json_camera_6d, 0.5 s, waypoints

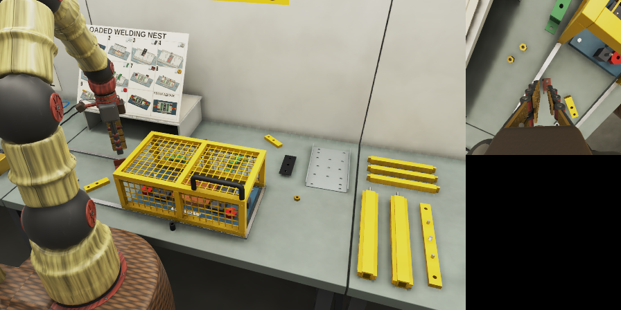R -380 -27 1231, 3 80 60, 29 56 -77, 16. Camera 1603, -2 -80 -60
{"arm": {"position": [-0.380, -0.027, 1.231], "rotation": [0.956, -0.196, 0.217, 0.290, 0.564, -0.773], "gripper": 0.016}}

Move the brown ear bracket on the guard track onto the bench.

{"arm": {"position": [-0.389, -0.015, 1.237], "rotation": [0.953, -0.201, 0.228, 0.303, 0.567, -0.766], "gripper": 0.016}}
